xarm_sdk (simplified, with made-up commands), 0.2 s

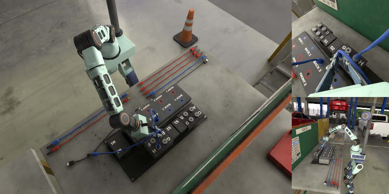R 648 -115 181, 32 52 -79, 86 -51 2, 16. Base. Camera 881 -370 1161, -39 31 -87, 63 78 -1
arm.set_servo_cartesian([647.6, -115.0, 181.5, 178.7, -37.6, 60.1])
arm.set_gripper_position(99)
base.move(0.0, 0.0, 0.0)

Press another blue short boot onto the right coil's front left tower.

arm.set_servo_cartesian([647.6, -115.0, 177.7, 178.6, -37.5, 60.2])
arm.set_gripper_position(47)
base.move(-0.2, 0.1, 0.0)
